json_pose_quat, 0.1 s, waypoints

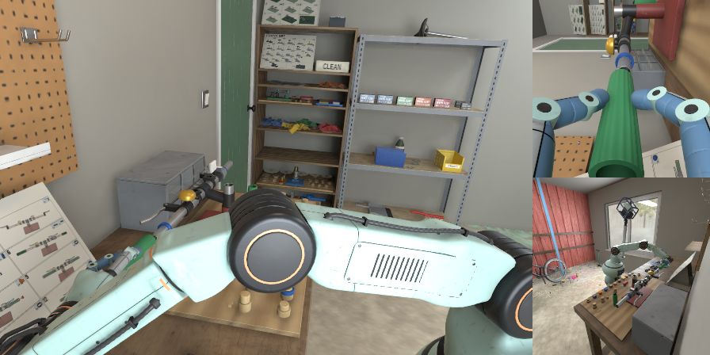R 601 -6 1030, 3 -100 2, 50 0 -86, 25, tips 0 -21 146, 16 9 146, -19 11 146. Base. Camera 251 492 1410, 17 -93 -34, -98 -20 5
{"arm": {"position": [0.601, -0.006, 1.030], "rotation": [0.198, 0.171, 0.680, -0.685], "gripper": 0.025, "thumb": [0.000, -0.021, 0.146], "index": [0.016, 0.009, 0.146], "middle": [-0.019, 0.011, 0.146]}, "base": [0.000, 0.000, 0.000]}

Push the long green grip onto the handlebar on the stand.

{"arm": {"position": [0.597, -0.010, 1.025], "rotation": [0.201, 0.173, 0.677, -0.686], "gripper": 0.012, "thumb": [0.000, -0.003, 0.136], "index": [-0.006, -0.002, 0.133], "middle": [0.005, -0.004, 0.131]}, "base": [0.000, -0.001, 0.000]}
